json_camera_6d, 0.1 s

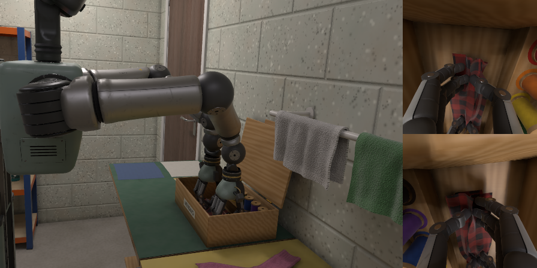R 87 286 1129, -5 98 20, -95 1 -33, 0, tips 0 -7 143, 23 18 146, 0 11 146, -23 18 147. L 29 251 1275, -6 98 20, 94 -1 33, 0, tips 0 8 144, 23 -18 146, 0 -7 145, -23 -18 146. Base. Camera 527, 6 -98 -20
{"right": {"position": [0.087, 0.286, 1.129], "rotation": [0.322, 0.204, -0.925, -0.945, 0.014, -0.326], "gripper": 0.000, "thumb": [0.000, -0.007, 0.143], "index": [0.023, 0.018, 0.146], "middle": [0.000, 0.011, 0.146], "ring": [-0.023, 0.018, 0.147]}, "left": {"position": [0.029, 0.251, 1.275], "rotation": [-0.330, -0.207, 0.921, 0.942, -0.012, 0.335], "gripper": 0.000, "thumb": [0.000, 0.008, 0.144], "index": [0.023, -0.018, 0.146], "middle": [0.000, -0.007, 0.145], "ring": [-0.023, -0.018, 0.146]}, "base": [0.000, 0.000, 0.000]}

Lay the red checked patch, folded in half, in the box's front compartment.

{"right": {"position": [0.088, 0.285, 1.128], "rotation": [0.321, 0.204, -0.925, -0.945, 0.014, -0.326], "gripper": 0.000, "thumb": [0.000, -0.006, 0.143], "index": [0.023, 0.018, 0.146], "middle": [0.000, 0.004, 0.144], "ring": [-0.023, 0.018, 0.147]}, "left": {"position": [0.030, 0.250, 1.275], "rotation": [-0.330, -0.206, 0.921, 0.942, -0.012, 0.335], "gripper": 0.000, "thumb": [0.000, 0.006, 0.143], "index": [0.023, -0.018, 0.146], "middle": [0.000, -0.003, 0.143], "ring": [-0.023, -0.018, 0.146]}, "base": [0.000, 0.000, 0.000]}
